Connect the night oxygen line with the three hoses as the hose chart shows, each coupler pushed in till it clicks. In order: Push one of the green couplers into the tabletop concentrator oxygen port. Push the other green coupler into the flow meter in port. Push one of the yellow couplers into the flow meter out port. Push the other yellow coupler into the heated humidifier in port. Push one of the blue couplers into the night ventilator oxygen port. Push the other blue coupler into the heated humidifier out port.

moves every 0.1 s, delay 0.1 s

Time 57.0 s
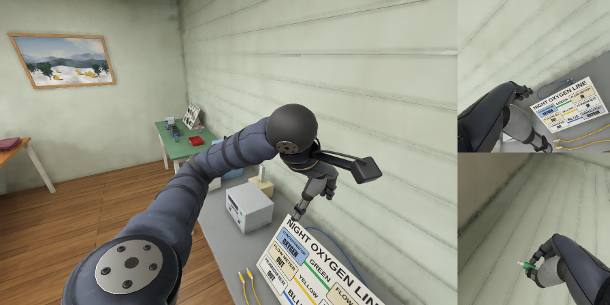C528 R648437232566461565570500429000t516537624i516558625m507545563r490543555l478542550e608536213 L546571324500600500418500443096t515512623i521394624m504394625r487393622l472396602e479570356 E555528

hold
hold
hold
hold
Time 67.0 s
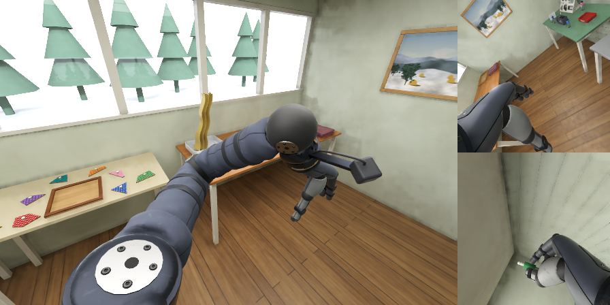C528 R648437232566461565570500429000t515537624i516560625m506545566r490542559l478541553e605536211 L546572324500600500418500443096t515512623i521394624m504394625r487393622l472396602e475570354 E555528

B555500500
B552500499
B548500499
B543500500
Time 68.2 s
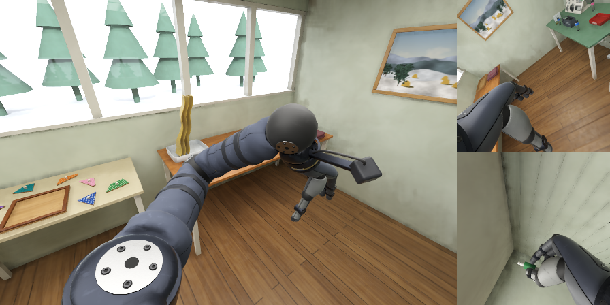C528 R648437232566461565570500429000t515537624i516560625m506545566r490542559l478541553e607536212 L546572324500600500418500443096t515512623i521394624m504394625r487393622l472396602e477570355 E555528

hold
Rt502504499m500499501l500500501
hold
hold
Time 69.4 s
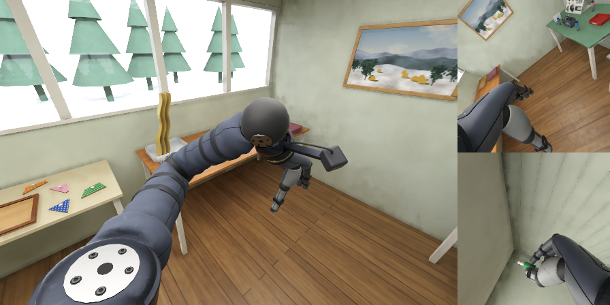C529 R646436248558461571577500437000t516537625i516559625m506544567r490542560l478541554e609535225 L535571329500600500424500435096t515512623i521394624m504394625r487393622l472396602e465570353 E549529

E365526
E348530
E336532
E330533
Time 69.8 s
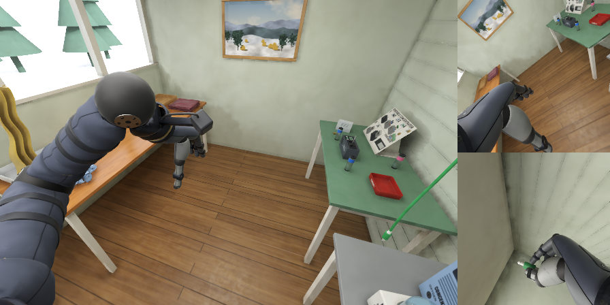C536 R604433332505461592600500495000t516537625i516559625m506544567r490542560l478541554e588532291 L467568332500600500478500403096t515512623i521394624m504394625r487393622l472396602e396567310 E513536

E331533
E338531
E352529
E371525
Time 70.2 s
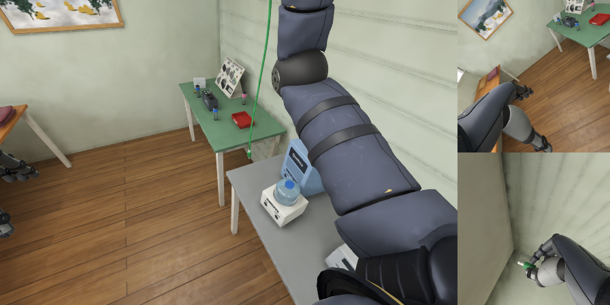C544 R519430376448461576583500556000t516537625i516559625m506544567r490542560l478541554e531530333 L410565293500600500541500409096t515512623i521394624m504394625r487393622l472396602e367564232 E476543

E394521
E422515
E453509
hold
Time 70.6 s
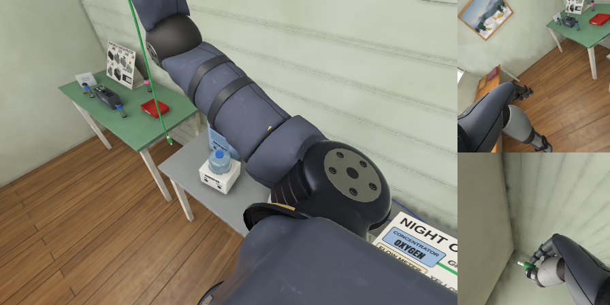C549 R441428368417461539543500590000t516537625i516559625m506544567r490542560l478541554e473527337 L389563240500600500582500442096t515512623i521394624m504394625r487393622l472396602e383562166 E445549

hold
hold
Rt499505499
hold
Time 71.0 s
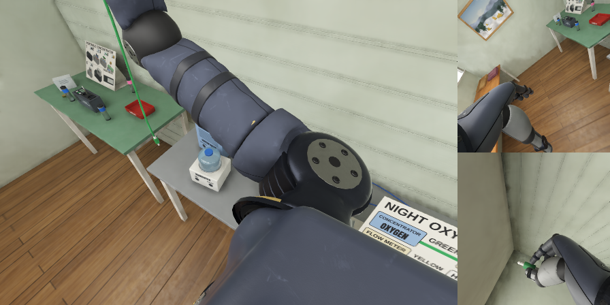C550 R434428365415461535538500592000t516537625i516559625m506544567r490542560l478541554e468527336 L389563235500600500584500446096t515512623i521394624m504394625r487393622l472396602e386561160 E442550

hold
hold
hold
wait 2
R501505506
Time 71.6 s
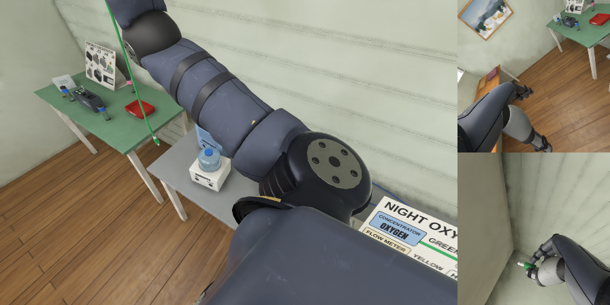C550 R434428365415461535538500592000t515537625i516559625m506544567r490542560l478541554e468527336 L389563235500600500584500446096t515512623i521394624m504394625r487393622l472396602e386561160 E442550

R501511513500501499500
R501516521499502499500
R500520525499502499500t502505498
R501521527499502499500
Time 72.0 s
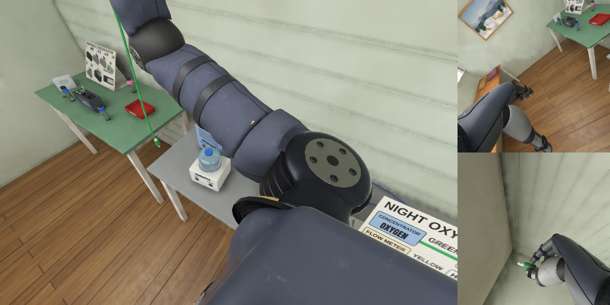C550 R435432370415462537540500592000t515537625i516559625m506544567r490542560l478541554e469531338 L389563235500600500584500446096t515512623i521394624m504394625r487393622l472396602e386561161 E442550

R501520526500502499500
R502520524500503499500
R502520524499503498500e510518511
R502520525
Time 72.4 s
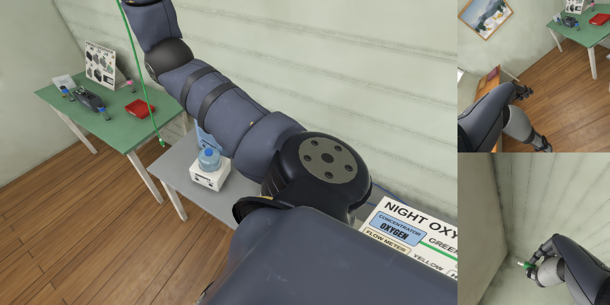C550 R435440380416463539542500591000t516537624i516560625m506544567r490542560l478541554e471540342 L389563235500600500584500446096t515512623i521394624m504394625r487393622l472396602e386561160 E442550

R502520527499502499500
R502520528499502499500
R501521527499502498500
R501521525499503498500
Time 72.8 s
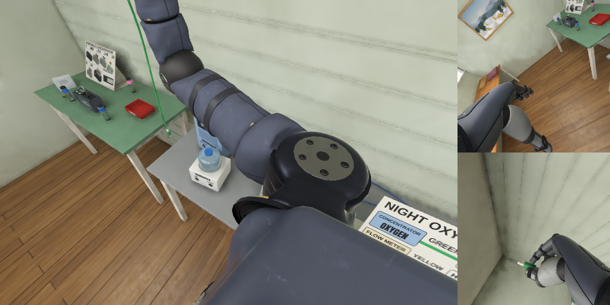C550 R436450393416466543546500589000t516537624i516560625m506544567r490542560l478541554e475547346 L389563235500600500584500446096t515512623i521394624m504394625r487393622l472396602e386561160 E442550

R502521524
R502520525500502499500
R503520526499503499500e512513507
R503521526499503499500t500504499i501495499
